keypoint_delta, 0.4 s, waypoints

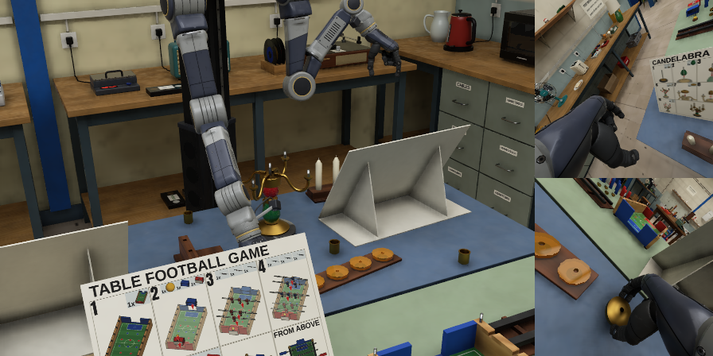R -14 785 1176, 1 100 -1, 61 -1 -79, 49, tips 15 12 124, 24 76 126, 7 76 125, -10 42 56, -22 42 51. L 362 444 1898, 0 100 0, -96 0 29, 43, tips 15 -7 124, 15 -87 126, 6 -44 74, -10 -40 66, -21 -39 60. Base. Camera 811, -1 39 92, 100 3 0

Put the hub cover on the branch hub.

R500351548503499483500499519t501522496i499490499m500490498r500500500l501499500 L500500500504500499496500502t500500500i500500500m500500500r500500500l500500500 B500500500
